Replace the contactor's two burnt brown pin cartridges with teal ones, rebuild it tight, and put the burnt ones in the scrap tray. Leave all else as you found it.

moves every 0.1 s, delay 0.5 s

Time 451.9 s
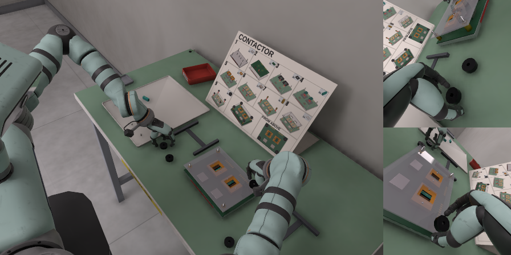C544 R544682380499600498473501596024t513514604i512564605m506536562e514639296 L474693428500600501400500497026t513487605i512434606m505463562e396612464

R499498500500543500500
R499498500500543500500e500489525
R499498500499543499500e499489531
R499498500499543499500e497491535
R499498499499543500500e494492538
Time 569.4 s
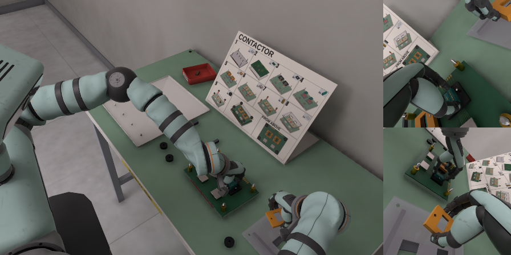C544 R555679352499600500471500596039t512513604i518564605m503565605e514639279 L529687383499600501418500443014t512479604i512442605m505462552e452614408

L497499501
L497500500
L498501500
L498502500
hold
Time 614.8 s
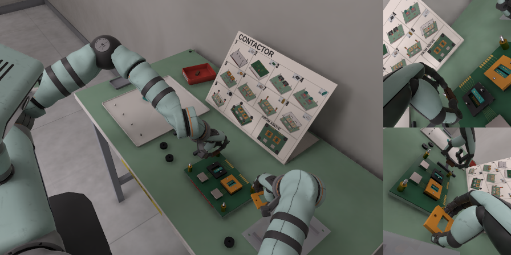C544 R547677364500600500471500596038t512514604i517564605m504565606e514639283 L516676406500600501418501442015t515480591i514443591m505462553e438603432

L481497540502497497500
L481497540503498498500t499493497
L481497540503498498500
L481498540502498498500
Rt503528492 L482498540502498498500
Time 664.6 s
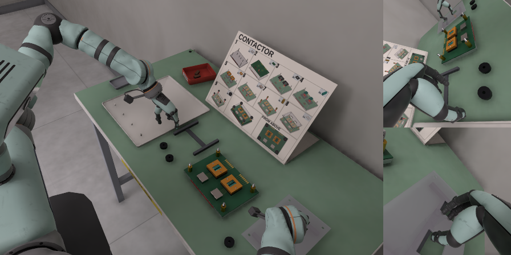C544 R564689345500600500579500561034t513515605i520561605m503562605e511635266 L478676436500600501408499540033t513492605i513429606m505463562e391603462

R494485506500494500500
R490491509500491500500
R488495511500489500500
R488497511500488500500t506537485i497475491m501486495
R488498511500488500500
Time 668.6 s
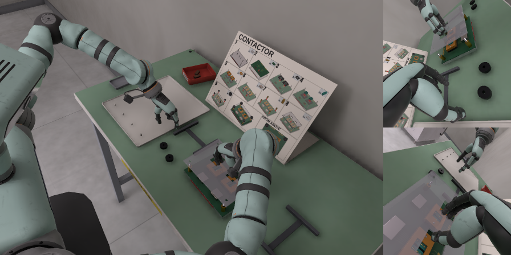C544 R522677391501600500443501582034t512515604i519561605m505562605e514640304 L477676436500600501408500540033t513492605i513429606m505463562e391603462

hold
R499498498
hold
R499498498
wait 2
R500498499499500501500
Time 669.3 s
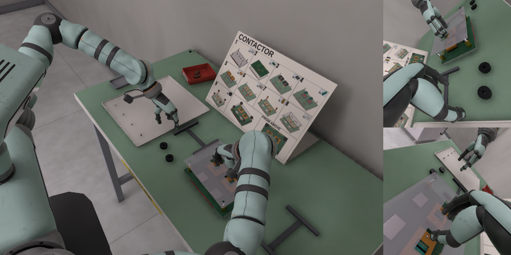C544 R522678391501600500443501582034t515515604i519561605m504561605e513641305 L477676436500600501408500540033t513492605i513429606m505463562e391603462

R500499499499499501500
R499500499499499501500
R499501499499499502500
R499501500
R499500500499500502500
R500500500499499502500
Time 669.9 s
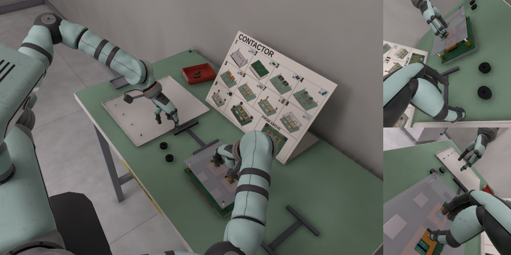C544 R523678391500600499443501582034t515515604i519561605m504561605e513641305 L477676436500600501408500540033t513492605i513429606m505463562e391603462

R500501500499499501500
hold
R499499499500500501500t502537486
hold
hold
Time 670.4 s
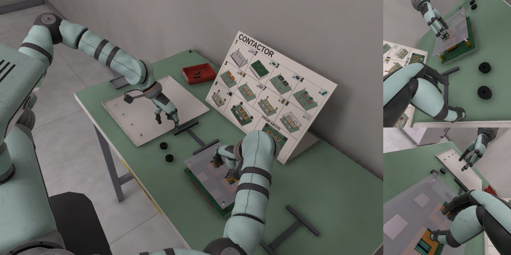C544 R523680391496600497441500581034t515515604i519561605m504561605e513642307 L477676436500600501408500540033t513492605i513429606m505463562e391603462

hold
hold
R499499498
hold
R499499499500501500500
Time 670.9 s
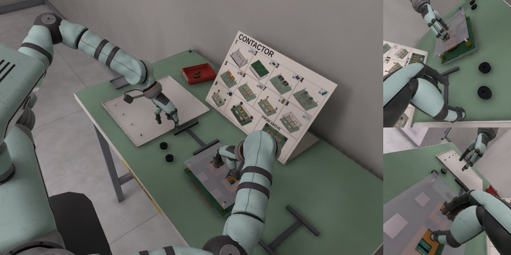C544 R523680391495600496441500581034t514515604i519561605m504561605e513642308 L477676436500600501408500540033t513492605i513429606m505463562e391603462

hold
hold
hold
hold
hold
R499498498500501500500
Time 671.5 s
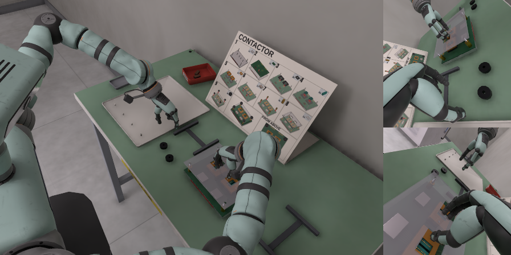C544 R523681391495600496442500581034t514515604i519561605m504561605e513642308 L477676436500600501408500540033t513492605i513429606m505463562e391603462

hold
hold
hold
R499498499500501500500
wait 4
R499499498
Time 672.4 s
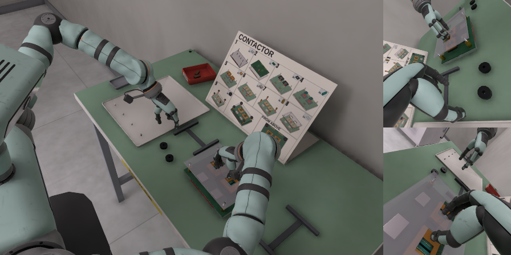C544 R523681391495600496443500582034t514515604i519561605m504561605e513642307 L477676436500600501408500540033t513492605i513429606m505463562e391603462

hold
R499500499
hold
R500501499
hold
R499500499
R499500499
R499500499
R499500499
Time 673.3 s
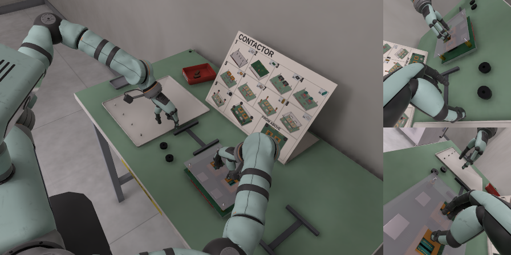C544 R523681391495600496443500582034t514515604i519561605m504561605e513643307 L477676436500600500408500540033t513492605i513429606m505463562e391603462

R499500499
R499500499
R499500498
R499500498
R499500499
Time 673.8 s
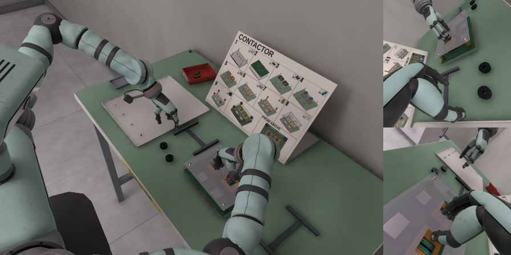C544 R523683391495600496443500582034t514515604i519561605m504561605e513643307 L477676436500600501408500540033t513492605i513429606m505463562e391603462

R499501499
R499501498
R499498499
hold
hold
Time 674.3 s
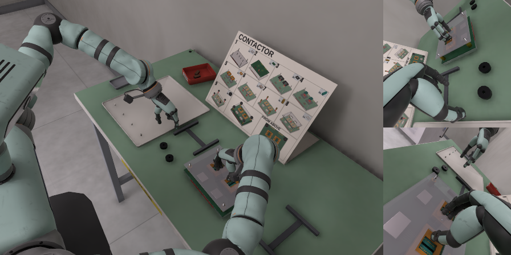C544 R523684391495600496443500582034t514515604i519561605m504561605e513644307 L477676436500600500408500540033t513492605i513429606m505463562e391603462

hold
hold
Rt504537486i498474491m501486496
hold
hold
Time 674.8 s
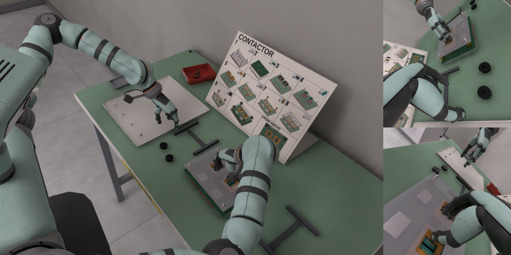C544 R523684391495600496443500582034t513515604i519561605m504561605e512644308 L477676436500600500408500540033t513492605i513429606m505463562e391603462

R499499498
R500499498499500501500
R500499499499500502500
hold
R499499498
R499499498
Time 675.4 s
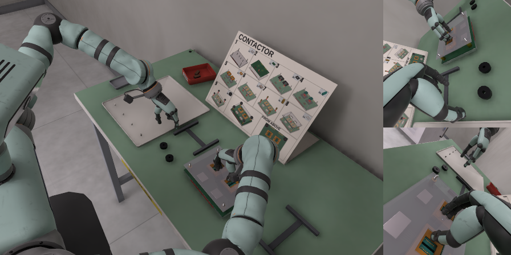C544 R523684391495600496443500582034t514515604i519561605m505562605e512644307 L477676436500600500408500540033t513492605i513429606m505463562e391603462

R499500499
hold
R499499498
Rt505537485
hold
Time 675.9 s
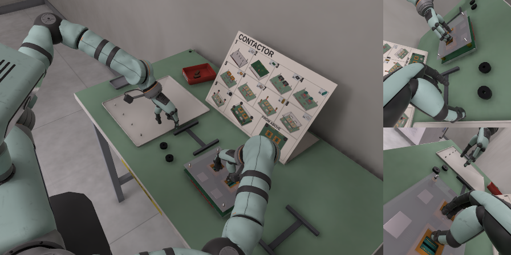C544 R523685391493600495443500582034t514515604i519561605m506562605e512644308 L477676436500600500408500540033t513492605i513429606m505463562e391603462

hold
Rt502524494i498484496m499492498 Lt500495500i500504500
Rt500504500i499497500m500498500
Rt500499500i500501500m500501500 Li500504500
Rt500499500i501501500m501501500 Lt500496500i500503500
Rt500499500i501502500m501502500 Lt500499500i500501500
Rt500498500i500502500m500503500
R499493498t500493499i500507500m500508500 L500499497500498500500t500501500
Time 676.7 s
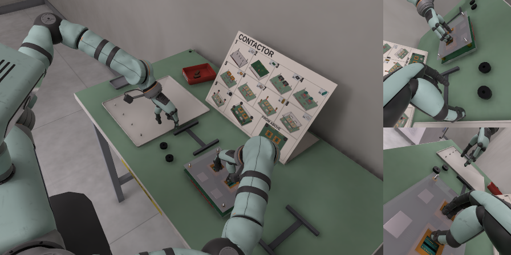C544 R523685391493600495443500582034t514515605i518561606m505562605e512644308 L477676436500600500408500540030t513490605i513431606m505463562e391603462

R499486498t500492499i499510499m499513499 L500499495500495500500
R499479498t499495500i499507500m498509500 L499499492500492500500
R500475495500501500500i499503500m498502500 L499499490500490500500
R502481484500502499500 L499499489500489500500
R504491473501504499500t500501500 L500500489501489500500
R505496467501505499500t500501500 L500501488501488500500e509498497
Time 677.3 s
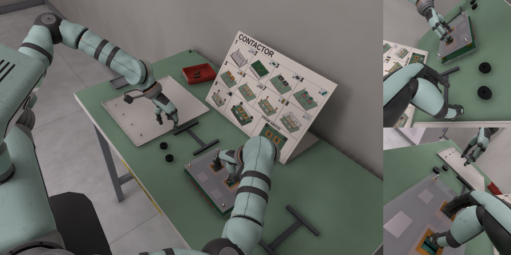C544 R523684391493600495443500582043t514510605i519566606m506566605e512644308 L478676436500600500408500539025t513486605i513434606m505463562e391602461

R505498465501505498500m500499500 L500500488500488500500
R505499465500505498500 L500500489500488500500
R505498465500505499500 L500500489500488500500
R506498465501505499500 L500500490500488500500
R506499466501505499500 L501500490500488500500
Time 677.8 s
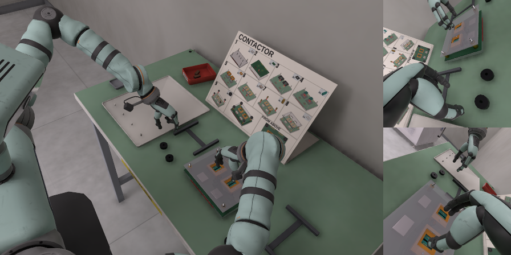C544 R524675385494600496446500584055t513505604i518573606m504573605e514640300 L478677431500600501402500521026t513487605i513434606m505463562e395596458

R506500465500505499500 L501500490500488500500
R506499465500505498500 L501500490500488499500
R504500466500505499500 L500500489500488500500
R503502467500505500500 L499500490500488500500
R502504466500504500500e488493472 L499500490500488500500
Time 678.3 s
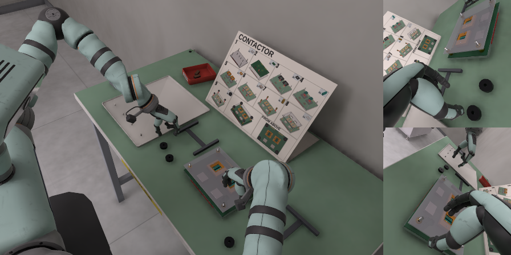C544 R528675365498600499455500589054t513506604i518573606m504572605e514639279 L478677426499600501400499498026t513487605i513434606m505463562e398596457

R501505466500504500500 L500502490500488500500
R501506466500504500500 L500505490500488500500
R502508469499503500500 L499509490500488500500
R502512479499502500500 L499512492500489500500
R501515489 L499514494500491500500
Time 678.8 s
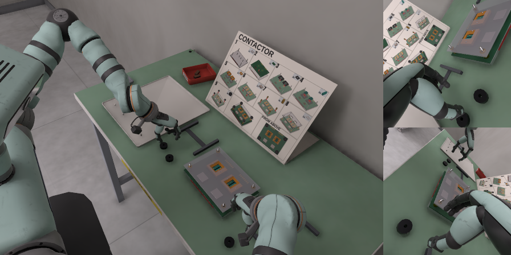C544 R531676344500600500465500594054t513506604i518573606m504572605e507636257 L479678420499600500404499472026t513487605i513434606m505463562e407596454

R500513496500501500500 L499511496500494500500
R500510500 L498507497500496500500
R499504500
R498500500
hold
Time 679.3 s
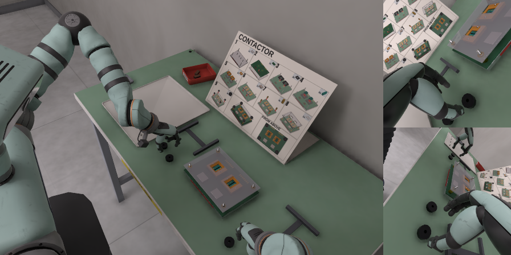C544 R533681330501600500470501596054t513506604i518573606m504572605e501634248 L479682415499600500412499453026t513487605i513434606m505463562e416597450

L499499500
hold
hold
R499498501 L499498501
R498498502 L498498502
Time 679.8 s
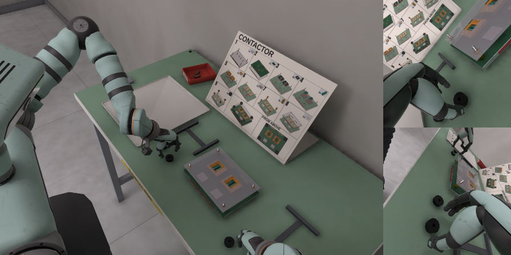C544 R533686328500600500471500596054t513506604i518573606m504572605e501636247 L479686413499600500415499448026t513487605i513434606m505463562e420599448

L498499502
hold
hold
hold
Rm500499500
Rt500496500i499505500m500490497
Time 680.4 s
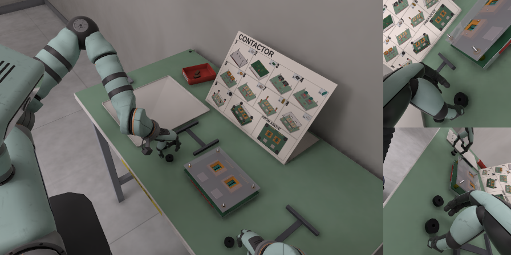C544 R533686329500600500471500596054t513506604i518573606m504572605e501636247 L480686414499600500415499448026t513487605i513434606m505463562e420599448

Rt500490500i497511500m500472483
Rt500486499i496514498m501468467
Rt500487499i496511498m502477465
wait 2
Rm500499495
Rm500500496
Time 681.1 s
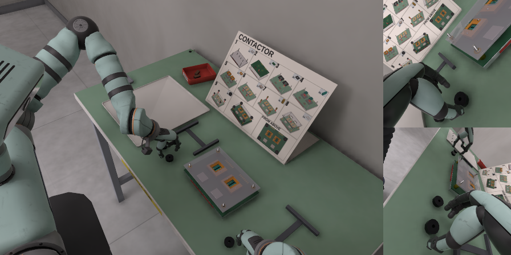C544 R533686329500600500471500596054t513502605i517578606m503560601e501636247 L479687414499600500415499448026t513487605i513434606m505463562e420599448

Rt500510501i500495501 L499499500500499500500t500499500i500501500
R499500500t500515501i500489501 L498500500500498500500
R498501500500499500500t500515501i500489501 L498502500500497499500
R498502500t500512500i500488500 L499503499500496499500
R498503500t500511500i500487500 L499503499500495500500
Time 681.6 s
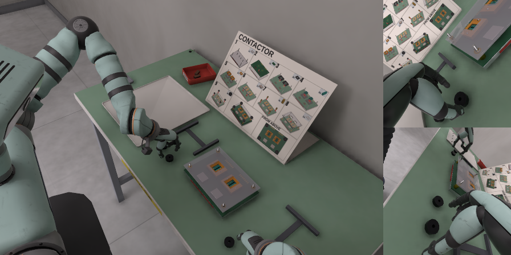C544 R533686329500600500471500596061t513490603i513589604m505537565e501636247 L479686414499600500415499448026t513487605i513434606m505463562e420599448

R498504500t500506500i500488500 L498504500500494500500
R498504500500499500500t500505500i500495500 L498504500500495500500
R498504500i500497500 L498503500500496500500
R498503500t501514498i501487498m500500498 L499504500e506500495
R499503500t500501500i500499500m500499500 L499504500500499500500e505502497
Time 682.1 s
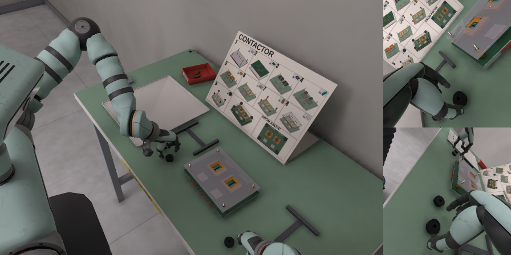C544 R533687329500600500470500596038t513506605i513576605m505537562e501637247 L479688414499600500417500444025t513486605i513435606m505463562e421599447

R499503500m500500501 L498503500
R499503500m500500501 L498503500
R499503500
R499501500 L499500500
R499500500 L499500500
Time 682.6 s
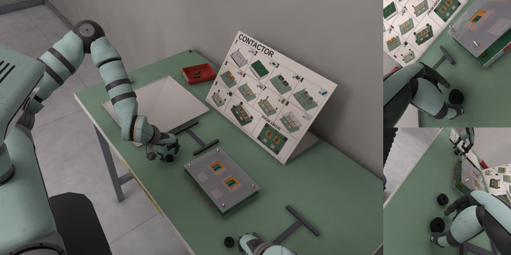C544 R533690329500600500470500595021t513516604i513563605m505537562e501638247 L479691414499600500422499437025t513486605i513435606m505463562e425600445

hold
hold
R498498500
hold
hold
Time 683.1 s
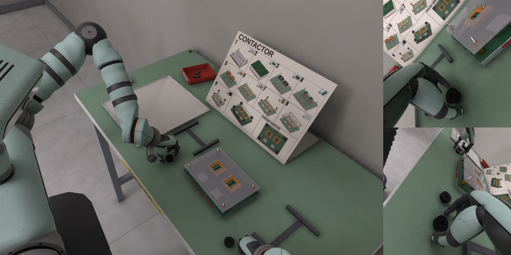C544 R533693329500600500470500595024t513514605i513565605m505537562e501640248 L479693413499600500422499437025t513486605i513435606m505463562e426602445

Rt500504500i500498500 Lt500497500i500503500
Rt500506500i500496500 Lt500495500i500506500
Ri500496500 Lt500495500
Rt500505500i500496500 Lt500495500i500506500
Rt500504500i500496500 Lt500495500i500506500
Rt500504500i500496500 Lt500495500i500506500
Rt500501500i499500500 Lt500494500
Rt500505499i500495499m500500499 Lt500495498i501506498
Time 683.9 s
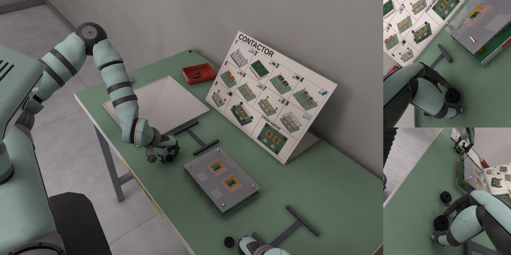C544 R533693329500600500470500595020t513517605i513563605m505537562e501640248 L479693413499600500422499437021t513484605i513437606m505463562e426602445

Rt501511497i501490498m500500497 Lt500490497i501511497m500500497
Rt501513496i502487497 Lt501486495i502515495
Rm500500497 Lt501486496
Rt501513496i502486496m500500497 Lt501486496m500500497
Rt500508498i501490498 Li502514496
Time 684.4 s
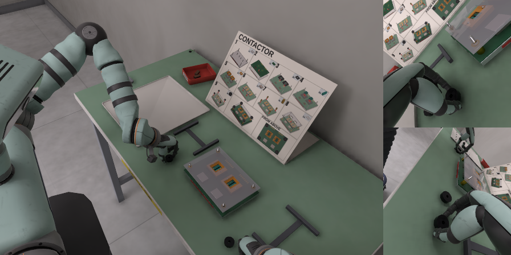C544 R533693329500600500470500595014t513521605i513560605m505537562e501640248 L479693413499600500422499437013t513479605i513443606m505463562e425602445

Rt500505499i501494499m500500497 Lm500500497
Ri500494499
Rm500500498 Lm500500498
Rm500501499
R499497500 L499498500m500500498
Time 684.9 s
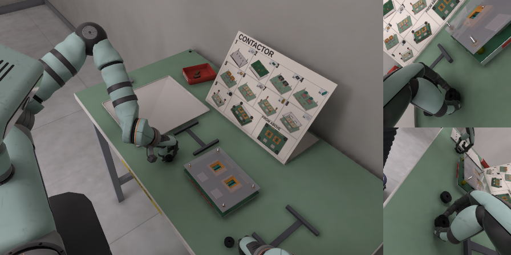C544 R533693329500600500470500595011t513524604i513558605m505537558e501640248 L479693414499600500422499437012t513478604i513445605m505463559e426602445

R499492500 L498493500500499500500
R499485500 L498488501500498500500m500500498
R498476501500499500500 L498482501500498500500
R498470502500497500500 L499476500500497500500
R499468503500497500500 L499473500500496500500
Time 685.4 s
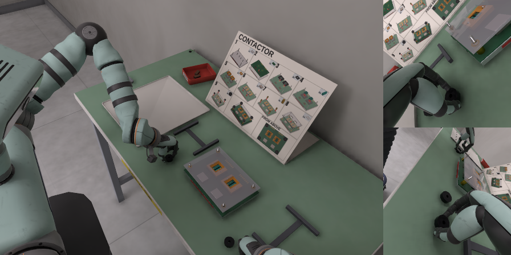C544 R533693329500600500470500595013t513523604i513559605m505537555e501640248 L479693413499600500422499437012t513478604i513445605m505463555e426602445

R500471506500497500500 L500474500500496500500
R503481517499496500500 L503479497500494500500
R505491528500494500500 L507486494500492500500
R507496533500493500500i501492499 L509492493500490500500
R507498533500493500500t500508498i502491498m500500499 L511495491500489500500
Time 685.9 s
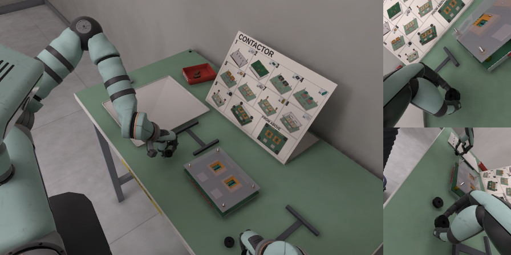C544 R533684329500600500468500595013t513523604i513559605m505538555e501636248 L479685414499600500425499434012t513478604i512445605m505463553e423596444

R505497533500494499500t500509498i502490498 L511496490501489500500
R504496533500494499500t500511497i501489497 L510495490501489500500
R505495533500493499500t500512497i501488497m500500499 L510496490500489499500
R506496534500493499500t501513496i501487496 L510496490500490499500
R506496534501494499500 L510496491500490500500
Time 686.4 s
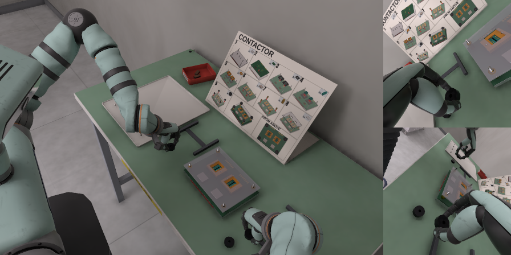C544 R536675342499600499457500591013t513523604i513558606m505538555e509638263 L483676411499600499436499423012t513478604i512445605m505463553e426589436

R506497534501494499500t502513496i502487496m500500499 L511497491500489500500
R506498533500493499500 L511497490500489500500
R506498531500494499500 L511497490500490499500
R504500527500495499500 L508500492500492499500
R503503522500496499500 L505504494500494499500
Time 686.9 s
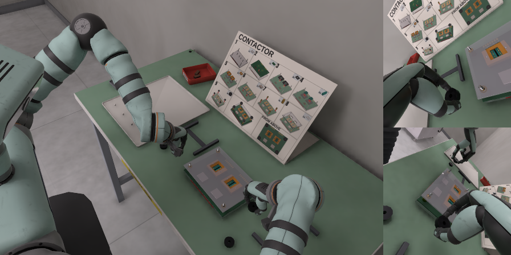C544 R540674360500600499446500584012t512523604i513557605m505538553e514639285 L490675405499600500453500412012t513478604i512445605m505463553e434588425

R502506514 L503506496
R500507507 L501506497
R499503502t502511497i501489497
Rt501507499i500493499
Rt501506499i500495499m500500501
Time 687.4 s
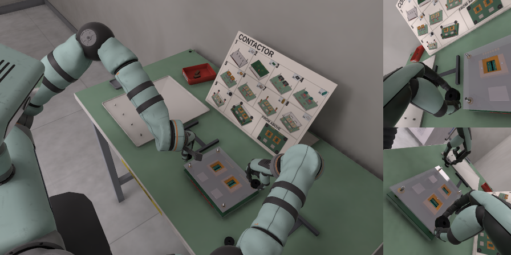C544 R543674376499600499437500578011t512523604i514557605m505538553e514638304 L495674401499600500469500405012t513478604i512445605m505463553e439589416

R498499500
R498499500m500500502
R498499499 L498500501
R498500499
R497500499 L499500500
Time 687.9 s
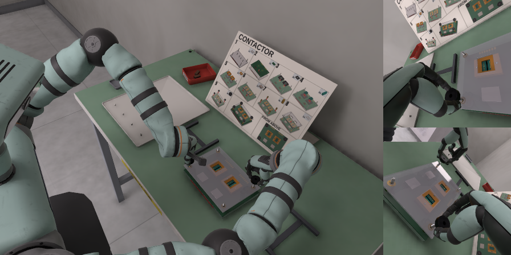C544 R544677380500600499436501577012t513523604i513558605m505538552e513638310 L497677399500600500472500404012t513478604i512445605m505463553e441591414

R497500498 L499501500
R498500498 L499502500
R497500499 L499501500
R497500499 L499500500
L499500501
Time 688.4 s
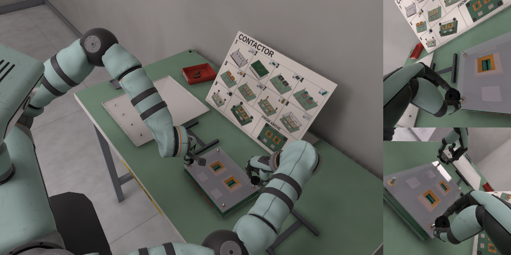C544 R544678380500600499436501577012t513523604i513558605m505538554e513639310 L496678399500600500472500404012t513478604i512445605m505463553e441591414

hold
hold
hold
hold
hold
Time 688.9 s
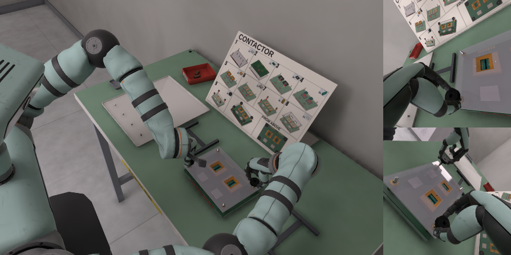C544 R544679379500600499436501577012t513523604i513558605m505538555e513639308 L497679399500600500472500404012t513478604i512445605m505463553e442592414

R497498499 L498498500
hold
hold
R498499500
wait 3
L499499499
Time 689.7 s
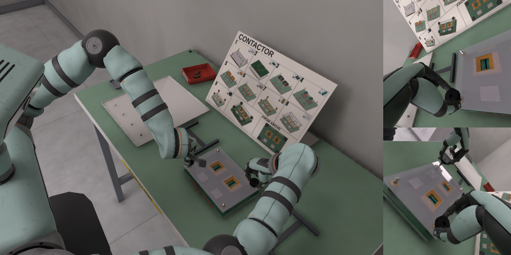C544 R544679379500600499436501577012t513523604i513558605m505538555e513640308 L497679399500600500472500404012t513478604i512445605m505463553e442592414

R498499500
R498500500 L499500500
R498500500
R498500500 L498500501
R498500500 L498500501
R498500500 L499500500
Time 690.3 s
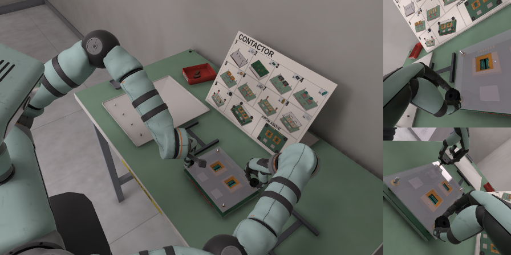C544 R544679379500600499436501577012t513523604i513558605m505538555e513640308 L497679399500600500472500404012t513478604i512445605m505463553e442592414

L499500500
R498500500 L498500500
R498500500 L498500500
R498500500 L498501500
R498500500 L499501500
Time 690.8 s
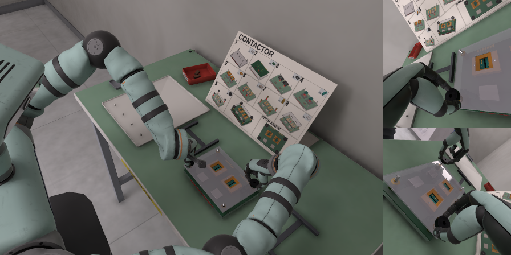C544 R544680379500600499436501577012t513523604i513558605m505538555e513640308 L497680399500600500472500404012t513478604i512445605m505463553e442592414

R498500500 L499500500
R498497500i501493499 L498498500
hold
hold
hold
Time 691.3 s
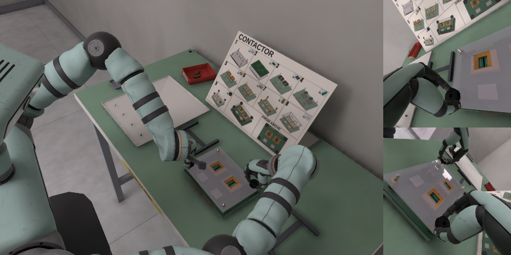C544 R544681379500600499436501577012t513523604i513558605m505538555e513641308 L497681399500600500472500404011t513478604i512444605m505463553e442593414

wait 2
R498498499t499506499 Lt500487497i502515495m500499499
R498498499500502500500 L498499500499502501500
R498498499500511500500 L499499500499511501500
R498498500500523499500t500505499 L499498500500522500500
R498498500500535499500t501506499i500493498 L498499499500535499500
R499498500500544500500t501508498i500492497 L498500499500544500500
R499498500501547500500t502509498i501490497m500500499 L498499499499547500500
